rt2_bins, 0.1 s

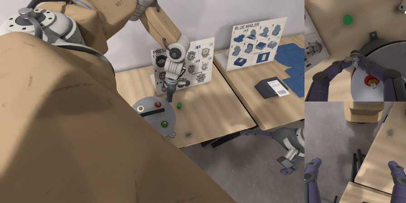R 399 -93 318, 0 0 -100, 0 100 0, 126, tips 0 -74 146, 0 74 147. L 344 316 169, 0 0 -100, -57 -82 0, 13, tips 0 15 144, 0 -14 145. Base. Head 55 60. Camera 55 56 778, 28 41 -87, 82 -57 0

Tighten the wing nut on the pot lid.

0 128 128 128 128 128 128 0 128 128 128 128 128 128 128 128 128 128 128 123 255 128 128 128 128 128 128 128 128 128 128 128
